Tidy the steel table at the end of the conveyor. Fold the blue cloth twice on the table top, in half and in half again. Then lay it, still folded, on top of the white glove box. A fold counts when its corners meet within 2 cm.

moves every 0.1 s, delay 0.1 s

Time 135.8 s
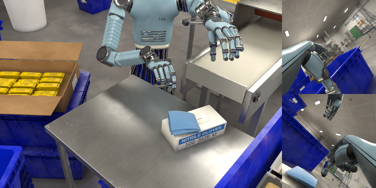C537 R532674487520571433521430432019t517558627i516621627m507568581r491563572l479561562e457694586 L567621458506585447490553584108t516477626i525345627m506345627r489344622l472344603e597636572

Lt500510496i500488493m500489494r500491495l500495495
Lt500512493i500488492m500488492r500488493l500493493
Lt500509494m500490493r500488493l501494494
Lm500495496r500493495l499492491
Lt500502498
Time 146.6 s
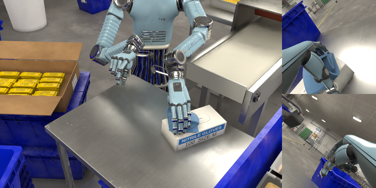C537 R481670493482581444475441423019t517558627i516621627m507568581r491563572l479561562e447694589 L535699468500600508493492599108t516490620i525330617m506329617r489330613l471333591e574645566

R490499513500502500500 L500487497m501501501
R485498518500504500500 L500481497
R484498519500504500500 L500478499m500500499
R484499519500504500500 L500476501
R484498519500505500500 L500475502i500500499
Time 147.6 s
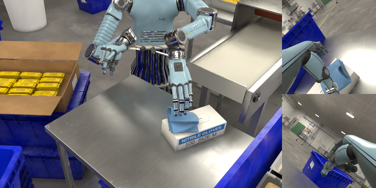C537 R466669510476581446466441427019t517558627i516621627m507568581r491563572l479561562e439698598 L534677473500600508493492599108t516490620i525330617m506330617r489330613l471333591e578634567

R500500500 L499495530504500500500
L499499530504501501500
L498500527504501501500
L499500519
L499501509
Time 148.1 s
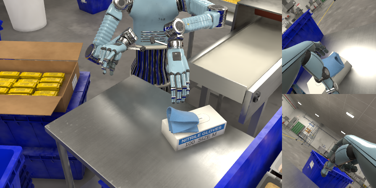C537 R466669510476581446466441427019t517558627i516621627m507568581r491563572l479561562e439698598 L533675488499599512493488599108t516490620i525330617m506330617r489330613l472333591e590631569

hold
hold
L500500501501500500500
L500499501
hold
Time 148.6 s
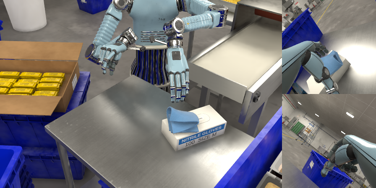C537 R466669510475581447466441427019t517558627i516621627m507568581r491563572l479561562e439698598 L533675490499599514493486599108t516490620i525330617m506330617r489330613l472333591e590631570

L501503501500500499500e498497499
L502510503500500497500
L502515504500500496500
L501518503501501496500
L499517502500501496500
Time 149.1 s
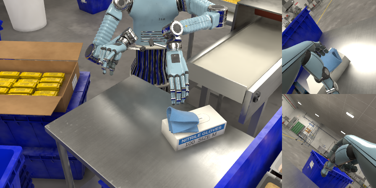C537 R466669510475581447466441427019t517558627i516621627m507568581r491563572l479561562e439698599 L534680491504599514493486599108t516490620i525330617m506330617r489330613l472333591e590631569

L499516501500500497500
L499515499500500498500
L500514497
L501513495499500500500
L501511493498500500500
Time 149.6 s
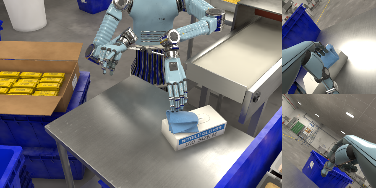C537 R466669510475581447466441427019t517558627i516621627m507568581r491563572l479561562e439698599 L534689490508599514493486599108t516490620i525330617m506330617r489330613l472333591e588636569

L500509492
L500507491499500500500
L501504490498500500500
L501503489
L500501489
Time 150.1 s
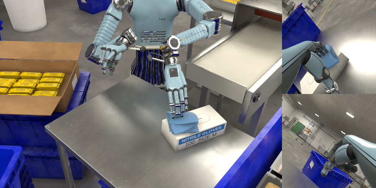C537 R466669510475581447466441427019t517558627i516621627m507568581r491563572l479561562e439698598 L534693485508599512493489599108t516490620i525330617m506330617r489330613l472333591e586639568

L500500490
L500499492
L501499494499500500500
L500496496
L500492498
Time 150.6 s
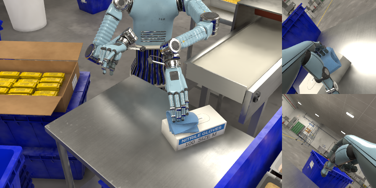C537 R466669510475581447466441427019t517558627i516621627m507568581r491563572l479561562e439698598 L535693480508599511493489599108t516490620i525330617m506330617r489330613l472333591e582640567

L500487500500500501500e501490500
L501482501500500503500
L501479502499500504500
L501479503499499506500
L500484503500499505500
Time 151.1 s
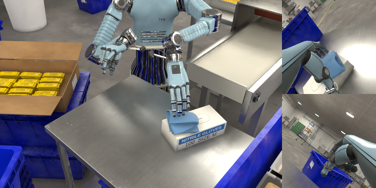C537 R466669510475581447466441427019t517558627i516621627m507568581r491563572l479561562e439698598 L534685480503599510493490599108t516490620i525330617m506330617r489330613l472333591e584636567

L501492501500500502500
hold
hold
hold
L513500502499500500500
L526501504
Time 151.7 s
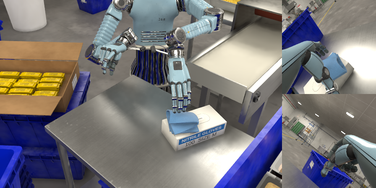C537 R466669510475581447466441427019t517558627i516621627m507568581r491563572l479561562e439698598 L534682480500599510493490599108t516490620i525330617m506330617r489330613l472333591e586635568

L530505503499499501500
L525510501499500503500
L517514499499500503500
L511516498499499503500
L505516498499499503500e505507502
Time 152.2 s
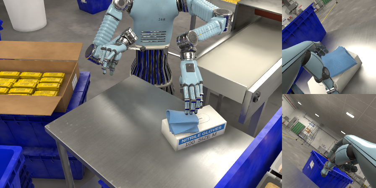C537 R466669510476581447466441427019t517558627i516621627m507568581r491563572l479561562e439698598 L547686481497600508493492599108t516490620i525330617m506330617r489330613l472333591e598638572

L502515497500500503500
L502513496
L501510495
L501507495
L502505495
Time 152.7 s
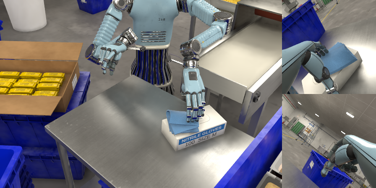C537 R466669510475581447466441427019t517558627i516621627m507568581r491563572l479561562e439698598 L549693478493599508493492599108t516490620i525330617m506330617r489330613l472333591e598642572

L502502495
L501501496
L500500497
L500499499
L500494500
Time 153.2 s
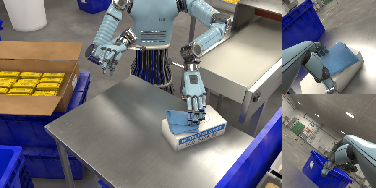C537 R466669510475581447466441427019t517558627i516621627m507568581r491563572l479561562e439698598 L549695476493599508493492599108t516490620i525330617m506330617r489330613l472333591e596643571

L499489501
L495484501500500498500
L491480502500500496500
L487480504501501495500
L485484506502501496500
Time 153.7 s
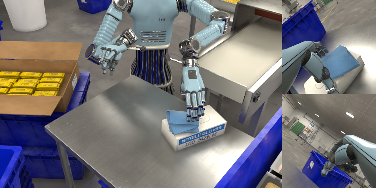C537 R466669510475581447466441427019t517558627i516621627m507568581r491563572l479561562e439698598 L547688476495600507493492599108t516490620i525330617m506330617r489330613l472333591e594639570

L483488507
L483491509
L482494510501500500500e492492498
L484496508
L490497505
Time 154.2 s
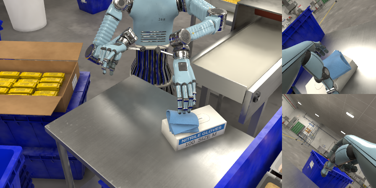C537 R466669510475581447466441427019t517558627i516621627m507568581r491563572l479561562e439698598 L538683480499600510493490599108t516490620i525330617m506330617r489330613l472333591e589635569

hold
L500500501
hold
hold
Rt510504500i500514501m500503504r500500501
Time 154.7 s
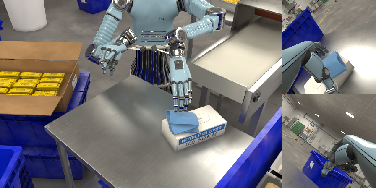C537 R466669510475581447466441427019t517558627i516621627m507568581r491563572l479561562e439698599 L536682482499599510493490599108t516490620i525330617m506330617r489330613l472333591e588634569

Rt539524491i503544494m498522539r500500519l501498507
Rt554546471i506567476m497582555r495541555l497515536
Rt541560450i510563461m497634514r488608545l484565548
Rt504558443i510533473m500624468r490638491l469603514
Rt490536462i507510487l478592482
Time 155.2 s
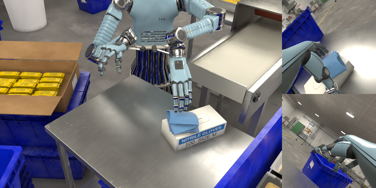C537 R466669510476581447466441427051t574602600i522689606m503650638r486605630l476578602e439698599 L536682482499599510493490599108t516490620i525330617m506330617r489330613l472333591e588634569

Rt487516484i504505492m501513485r502530477l495552467
Rt492504499i502500500m500493509r501501498l501515485
Rt493497510i503491513m500435542r502467529l502496505
Rt488490517i503474530m501372519r506401529l510447532
Rt480485519i502469531m502367464r509367481l521398510
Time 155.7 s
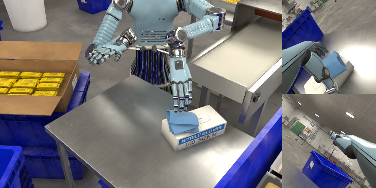C537 R466669510475581447466441427044t560637566i530699595m504696617r481692606l455671584e439698599 L536682482499599510493490599108t516490620i525330617m506330617r489330613l472333591e588634569

Rt479487513m502418437r507399441l521400466
Rt485491507i500488509r503461439l520445448
Rt493495502m500497486l506488463
Rt497497501m500499492r500500493
R502500499500499500500t499499499m500501493r500500497l501499496 L501500499
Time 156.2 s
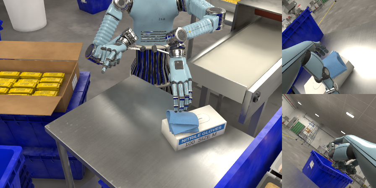C537 R466669510476581447466441427000t536620586i532667627m506562576r491558566l479558563e439698598 L536682482499599510493490599108t516490620i525330617m506330617r489330613l472333591e588634569

R508500492497494501500t499499500l501500498 L503500495500502500500
R516500484494488501500r500500498l500500498 L504500490499504500500
R519501481492485500500 L505501488498505500500
R519502481492484500500 L506502489498506500500
R519502482492483501500 L506502489498506500500
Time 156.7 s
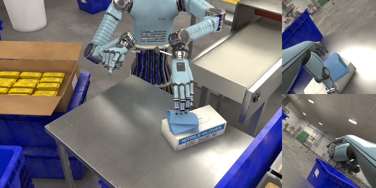C537 R472669503483576438477436427000t534619586i532667627m506563569r491558563l478558557e437698600 L537682478500600509498491600108t516490620i525330617m506330617r489330613l472333591e588635569

R519502483491483501500 L505502488498505500500
R519503484491484500500 L504503488499506500500
R518503484492484500500 L504504489498506500500
R518502485492484500500 L505505489498505500500
R519502486492484500500 L504505489498505500500
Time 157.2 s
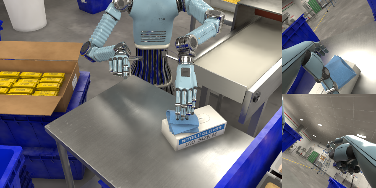C537 R484670493503566425500425434000t534619586i532667627m506563569r491558562l478558557e432696603 L540684471501600507510493599108t516490620i525330617m506330617r489330613l472333591e587638568

R519503487494484501500 L502506490498505499500
R519504488498484501500 L503508491498504499500
R519505489503485503500e486474483 L503508492499503499500
R520506489507486504500e480459477 L502509493499503499500
R519510489510486505500e483454476 L501508494499503499500
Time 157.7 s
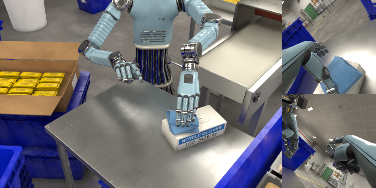C537 R495672485523562425520422441000t534619586i532667627m506563569r491558562l478558557e430690598 L542688466503600504519496598108t516490620i525330617m506330617r489330613l472333591e584641567

R519512490510486505500e487450476 L501508495499503499500
R518514491510486505500e493449476 L500508496
R516516490511487505500e501454477 L501507496499502500500
R515516489511487505500e508461478 L500504498
R516517488511487506500
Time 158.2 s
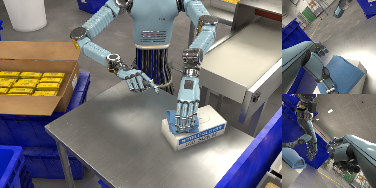C537 R506680480534576445543436436000t534619586i532667627m506563569r491558562l478558557e425666585 L542693462504600502524497597108t516490620i525330617m506330617r489330613l472333591e580644567

R517517487511490507500
R517517485511493509500
R515516484510495509500
R511513486508497508500e529484483
R506507493504498505500e517493491
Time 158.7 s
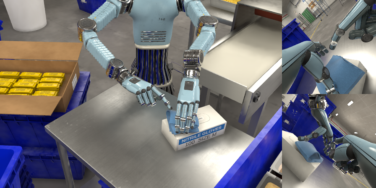C537 R515691473531590468561456435000t534619586i532667627m506563569r491558562l478558557e438650572 L542693462504600502524497597108t516490620i525330617m506330617r489330613l472333591e580645567

Re505496497
R500499500
hold
L500500500
R500501501 L500506500
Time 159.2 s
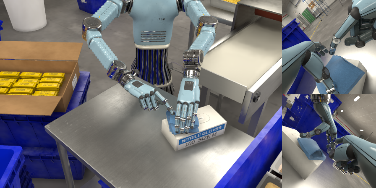C537 R517693471527592472564461434000t534619586i532667627m506563569r491558562l478558557e443648570 L542693462504600502524497597108t516490620i525330617m506330617r489330613l472333591e580645567

R500502501 L500512499
R501503501 L501514499
R501504501e500506501 L500511500
R501504502e499507501 L500507501
R500505502e499507501 L499504502
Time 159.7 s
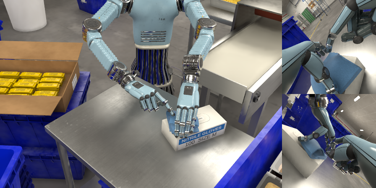C537 R517695472527592472564461434000t534619586i532667627m506563569r491558562l478558557e443650570 L542699462504600502524497597108t516490620i525330617m506330617r489330613l472333591e578648567

R500507501e500507501 L499502504
R501506501e501507501 L498500507501500499500
R500506502e500507502 L498499509
R499506503e499507502 L497498509
R500507504e498507502 L498499508501500500500
